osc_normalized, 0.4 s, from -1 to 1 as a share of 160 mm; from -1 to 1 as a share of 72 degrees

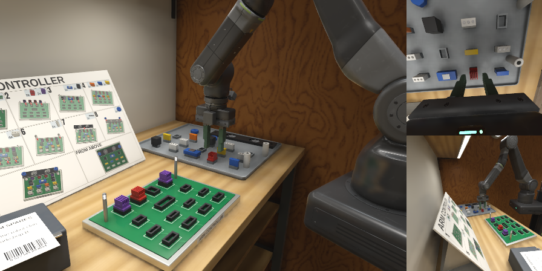R 524 70 59, 0 0 -100, -94 -33 0, 38. Base. Camera -105 638 375, 73 -61 -32, -63 -78 4

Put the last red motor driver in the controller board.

[0.002, 0.003, -0.079, 0.000, 0.000, 0.000, 0.31, 0.000, 0.000, 0.000]
